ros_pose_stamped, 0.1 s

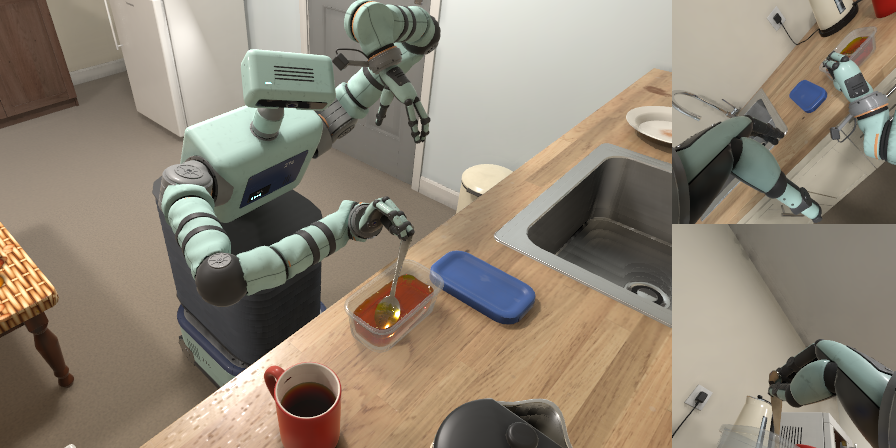R 670 -116 101, 96 -29 -2, -5 -23 97, 0, tips 14 34 104, 20 43 106, 7 42 105. L 503 66 164, 0 0 -100, -100 0 0, 81, tips 13 10 103, 18 -89 104, 3 -90 105. Camera 1048 -659 616, -56 57 -60, 71 70 0
right_pose: {position: {x: 0.6701, y: -0.1156, z: 0.1008}, orientation: {x: 0.620, y: 0.353, z: 0.482, w: 0.508}}
right_gripper: {position: 0.0000}
right_thumb: {thumb_x: 0.0144, thumb_y: 0.0343, thumb_z: 0.1043}
right_index: {index_x: 0.0201, index_y: 0.0433, index_z: 0.1058}
right_middle: {middle_x: 0.0068, middle_y: 0.0419, middle_z: 0.1049}
left_pose: {position: {x: 0.5031, y: 0.0661, z: 0.1641}, orientation: {x: 0.707, y: -0.707, z: 0.001, w: 0.001}}
left_gripper: {position: 0.0806}
left_thumb: {thumb_x: 0.0127, thumb_y: 0.0103, thumb_z: 0.1033}
left_index: {index_x: 0.0178, index_y: -0.0890, index_z: 0.1043}
left_middle: {middle_x: 0.0034, middle_y: -0.0895, middle_z: 0.1053}

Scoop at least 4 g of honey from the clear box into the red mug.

right_pose: {position: {x: 0.6724, y: -0.1208, z: 0.0914}, orientation: {x: 0.614, y: 0.356, z: 0.481, w: 0.515}}
right_gripper: {position: 0.0001}
right_thumb: {thumb_x: 0.0135, thumb_y: 0.0613, thumb_z: 0.0903}
right_index: {index_x: 0.0152, index_y: 0.0255, index_z: 0.0967}
right_middle: {middle_x: 0.0040, middle_y: 0.0327, middle_z: 0.0996}
left_pose: {position: {x: 0.5032, y: 0.0662, z: 0.1640}, orientation: {x: 0.708, y: -0.707, z: 0.000, w: 0.000}}
